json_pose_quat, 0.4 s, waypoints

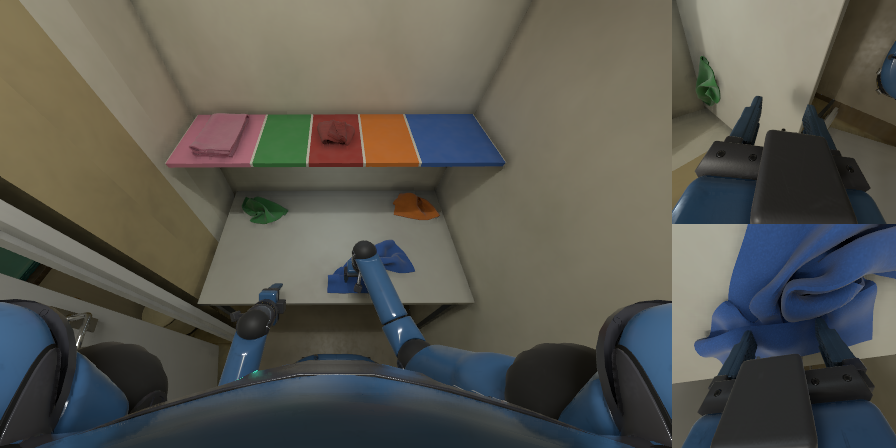R 447 -88 842, 1 1 -100, -1 -100 -1, 85. L 350 200 929, 59 0 -81, -81 0 -59, 60. Base. Head 0 54. Camera 102 0 1697, 58 0 -81, 0 -100 0
{"right": {"position": [0.447, -0.088, 0.842], "rotation": [0.004, -1.000, 0.003, -0.004], "gripper": 0.085}, "left": {"position": [0.350, 0.200, 0.929], "rotation": [0.218, -0.671, 0.674, -0.219], "gripper": 0.060}, "base": [0.000, 0.000, 0.000], "head": [0.001, 0.948]}

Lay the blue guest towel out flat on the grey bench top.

{"right": {"position": [0.425, -0.032, 0.839], "rotation": [0.003, -1.000, 0.003, -0.001]}, "left": {"position": [0.350, 0.200, 0.928]}}
